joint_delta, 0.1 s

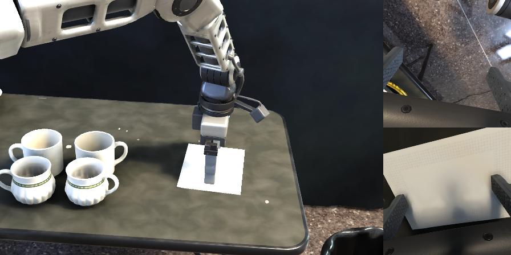R joints 50 98 -116 61 143 -39 -104, 110 -716 16, 3 -4 -100, -64 77 -5, 110. L joints 67 8 -88 114 69 -97 103, 277 -37 127, 0 0 -100, 0 100 0, 110. Torso joints 189. Camera -499 -69 616, 62 -59 -51, -67 -74 4

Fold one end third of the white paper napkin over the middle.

R486538501579478549518501 L500499500500500500500500
